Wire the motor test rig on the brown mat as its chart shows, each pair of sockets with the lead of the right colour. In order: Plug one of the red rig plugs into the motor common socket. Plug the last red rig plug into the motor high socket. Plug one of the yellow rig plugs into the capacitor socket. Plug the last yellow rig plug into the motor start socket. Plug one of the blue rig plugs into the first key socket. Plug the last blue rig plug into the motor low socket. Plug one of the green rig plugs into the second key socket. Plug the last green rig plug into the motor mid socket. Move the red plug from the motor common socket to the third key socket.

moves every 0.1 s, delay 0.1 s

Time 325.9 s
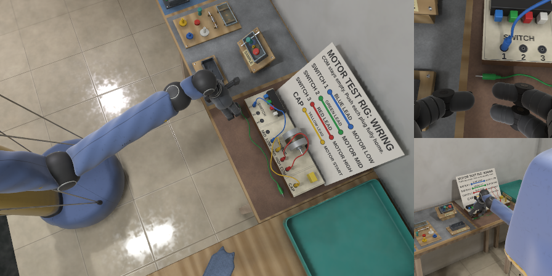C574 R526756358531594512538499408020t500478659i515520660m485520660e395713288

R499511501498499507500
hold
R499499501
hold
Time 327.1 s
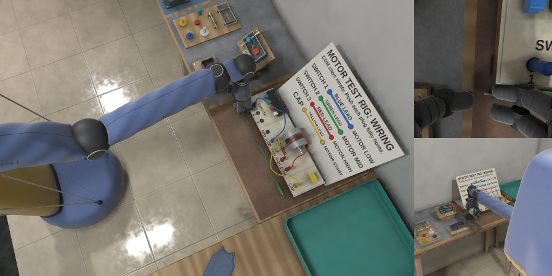C574 R534766363500600500538500408020t500478659i515520660m485520660e417695303

R482502493
R477500491
R475500490
R475499490
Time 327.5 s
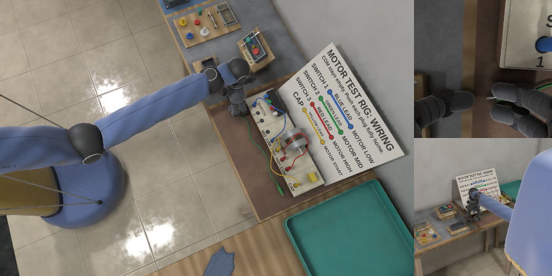C574 R526768360501600500539500408020t500478659i515520660m485520660e409703298

R477498491
R484490493
R492484495500503500500
R499484496501513499500
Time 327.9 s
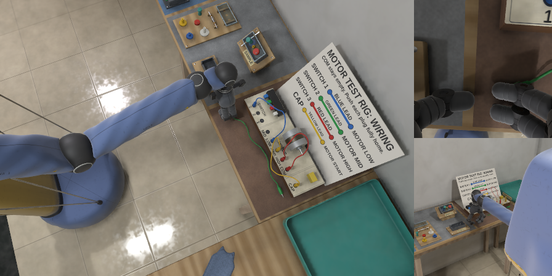C574 R519766357501600500538500408020t500478659i515520660m485520660e403707294

R502491494502525497500
R504496492504534495500
R505498490506539495500
R505499489508540495500
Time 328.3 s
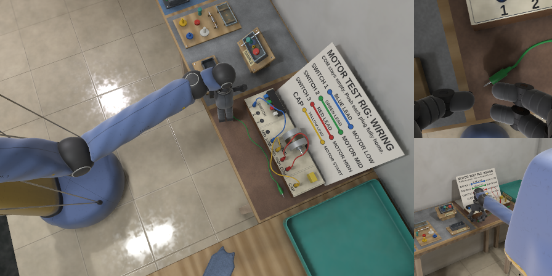C574 R520763353507600504500504400020t500478659i515520660m485520660e400710292

R506499490508540495500
R505500491509538497500
R505499491509537498500e488503510
R503499493507528498500
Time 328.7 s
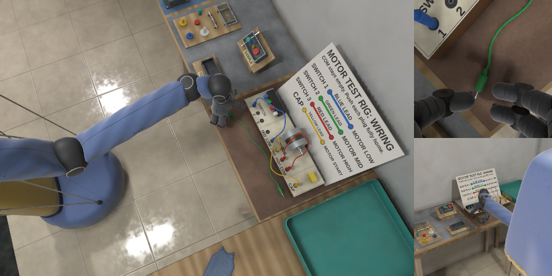C574 R523763349515598510451516414020t500478659i515520660m485520660e396711294

R502499495505519498500
R500500497502510499500
R499499499
hold
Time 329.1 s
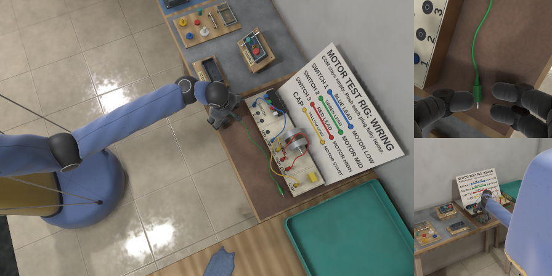C574 R524763347520597513427524436020t500478659i515520660m485520660e392712297

R499498501500499500500
hold
hold
hold
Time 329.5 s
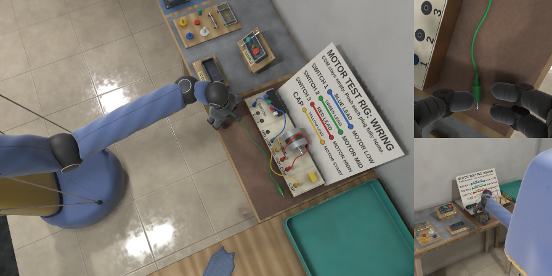C574 R524763347520597513428524435020t500478659i515520660m485520660e392712297

hold
R502499501500493500500
R506500502499487501500
R509502503495485505500
R510505504491487509500
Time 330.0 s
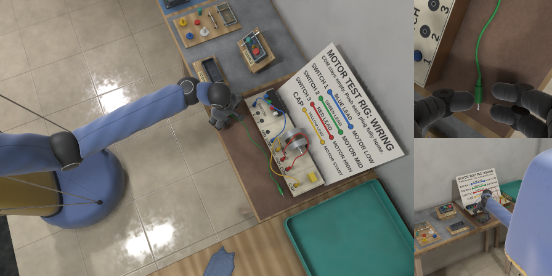C574 R526764347518597514434523428020t500478659i515520660m485520660e393711298

R508506503491492510500
R503507502492498509500
R500507501494501506500
R499506500496501504500
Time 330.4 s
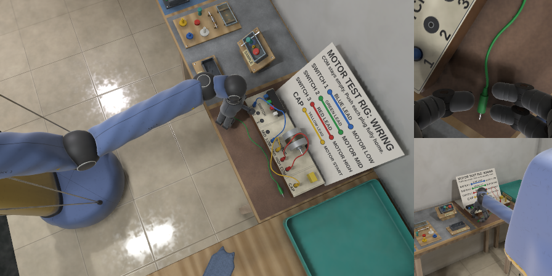C574 R529768348504600503441505419020t500478659i515520660m485520660e408704296

hold
R499499501
hold
hold
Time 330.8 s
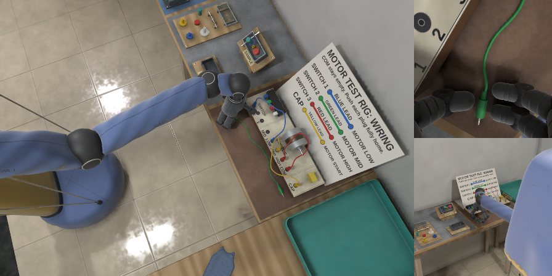C574 R529770348500600500441500420020t500478659i515520660m485520660e412701297

Rt500504500i500496500m500496500
Rt500505500i500495500m500495500
Ri500495500m500495500
Rt500504500i500495500m500495500
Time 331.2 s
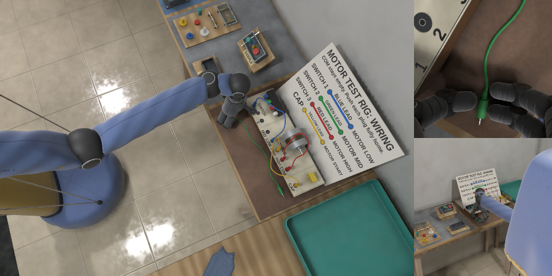C574 R529770348500600500441500420013t500482659i515517660m485517660e412701297

Rt500503500i500495500m500495500
Rt500503500i500495500m500495500
Rt500499500i500495500m500500499
Ri500494500
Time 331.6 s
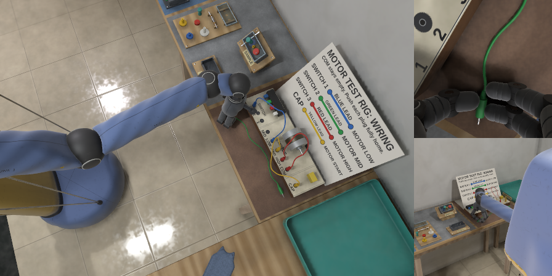C574 R529770348500600500441500420006t500484659i515512661m485513661e412701297

Ri500494499m500501499
Ri500494499
Ri500494499
Rt500503499i500498499m500499500
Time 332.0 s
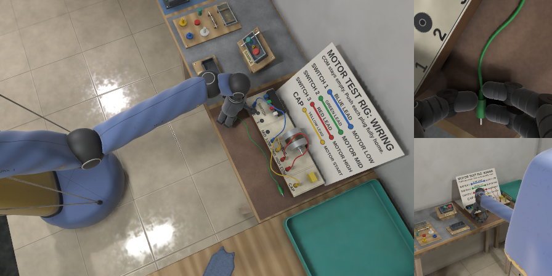C574 R529770348500600500441500420006t500482659i515508661m485514660e412701297

Rt500505498i500498498m500497499
Rt500507497i500496497m500496498
hold
hold
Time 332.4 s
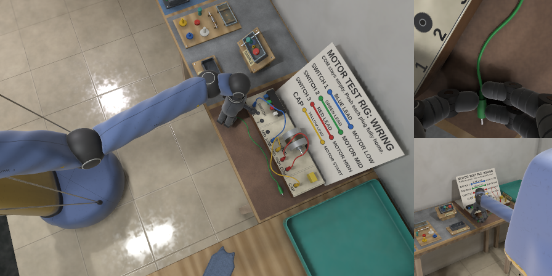C574 R529770348500600500441500420004t500484659i515507661m485513660e412701297

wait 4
R498498500
R498495500
R498492500
R499489500
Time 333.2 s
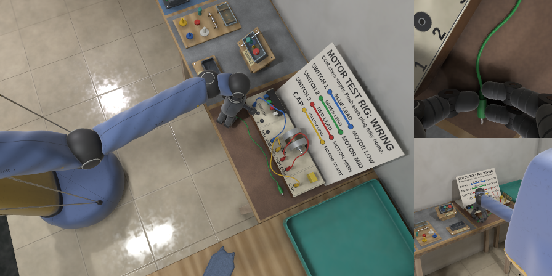C574 R528769348500600500441500420004t500484659i515508661m485513660e411702297

R499488500
R499485499
R498484498
R498489498
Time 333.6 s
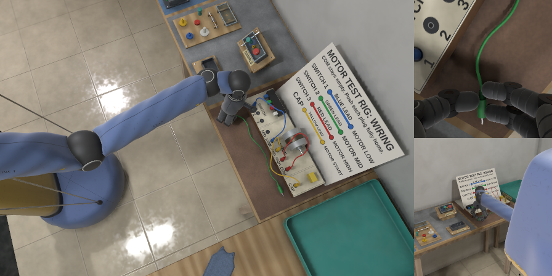C574 R528765348500600500441500420004t500484659i515508661m485513660e412702295

hold
hold
hold
hold
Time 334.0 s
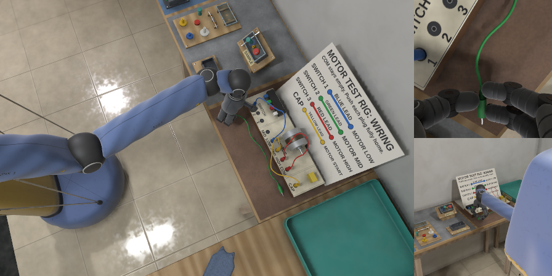C574 R528762348500600500441500420004t500484659i515508661m485513660e413702294

Rt500508496i500494496m500494497
Rt500512493i500490494m500490495
Rt500515491i500487492m500488494e498501500
Rt500514492i500488493
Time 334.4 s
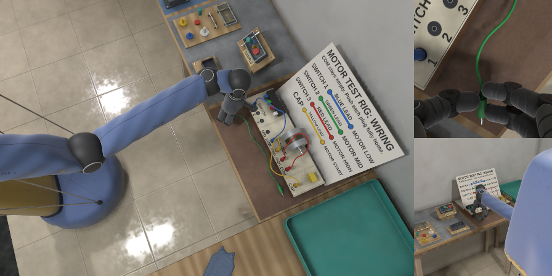C574 R528762348500600500441500420002t500485658i515507660m485512659e412702294

Ri500488493
R498498500t500514491i500487492e497502501
R492496497504498496500t500515491m500488494
R483493491508495491500
